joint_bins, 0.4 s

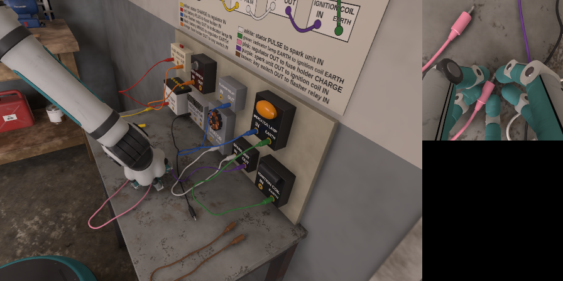R joints 44 25 117 50 47 -14, 504 -228 29, 42 37 -83, 43 -89 -18, 24, tips 0 -20 146, 18 -6 146, 11 15 146, -12 17 147, -20 -7 147. Torso joints 563. Base. Camera 216 -711 553, 59 55 -59, 71 -70 5

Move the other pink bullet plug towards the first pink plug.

123 125 120 112 142 130 53 128 126 128 130 127 129 130 130 129 127 130 128 126 126 128 128 128 128 128
